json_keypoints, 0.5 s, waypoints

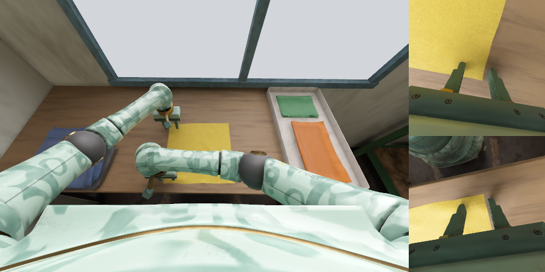R 275 151 796, 0 -1 -100, -1 100 -1, 42. L 523 160 795, 0 -1 -100, -2 100 -1, 43. Base. Head 0 60. Camera 116 0 1409, 50 0 -87, 0 -100 0
{"right": {"points": [274.7, 152.4, 915.6, 275.3, 120.1, 796.0, 274.7, 182.0, 795.2]}, "left": {"points": [522.7, 160.9, 915.1, 522.6, 191.4, 794.8, 523.7, 128.4, 795.3]}, "base": [0.0, 0.0, 0.000], "head": [0.001, 1.048]}

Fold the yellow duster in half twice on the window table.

{"right": {"points": [275.6, 152.4, 911.1, 276.2, 120.0, 791.5, 275.7, 181.9, 790.7]}, "left": {"points": [522.5, 161.0, 910.6, 522.3, 191.5, 790.4, 523.5, 128.6, 790.9]}, "base": [-0.1, -0.1, 0.000]}
